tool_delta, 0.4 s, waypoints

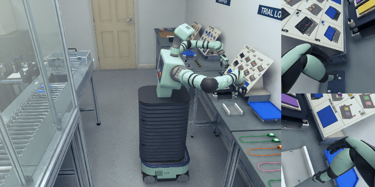R 668 736 1327, 0 100 0, 83 0 55, 66, tips 13 0 105, 18 78 105, 3 78 105. L 748 741 1888, 0 100 -2, -60 2 80, 28, tips 13 -19 104, 18 -59 105, 4 -59 106. Base. Camera 877, -1 47 88, 100 3 0

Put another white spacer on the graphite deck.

R500500500500500500501t500500500i500500500m500500500 L372550587499499491501t500500500i500499500m500499500 B500500500
